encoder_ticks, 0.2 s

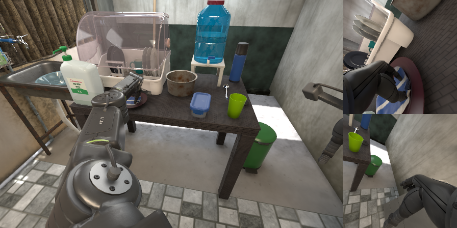R joints 123 9 -99 94 -95 81 -94, 499 70 254, 0 0 -100, 100 0 0, 81, tips 13 -10 103, 18 89 104, 3 90 105, -11 90 102, -24 88 86. L joints 54 74 -54 28 62 -45 11, 369 840 18, -20 19 -96, -59 -80 -4, 17, tips 11 -19 105, 13 -60 105, 5 -37 63, -8 -34 55, -18 -33 50. Torso joints 539. Camera 101 74 504, 45 67 -60, 83 -56 0
3442,2148,924,3118,966,2968,979,81,13,-10,103,18,89,104,3,90,105,-11,90,102,-24,88,86,2664,2893,1430,2370,2754,1532,2168,17,11,-19,105,13,-60,105,5,-37,63,-8,-34,55,-18,-33,50,539

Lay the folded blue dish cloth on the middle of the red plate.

3442,2146,924,3116,966,2969,978,81,13,-10,103,18,89,104,3,90,105,-11,90,102,-24,88,86,2663,2889,1430,2363,2755,1537,2166,13,13,-22,105,13,-57,105,5,-36,62,-8,-34,55,-18,-33,50,539
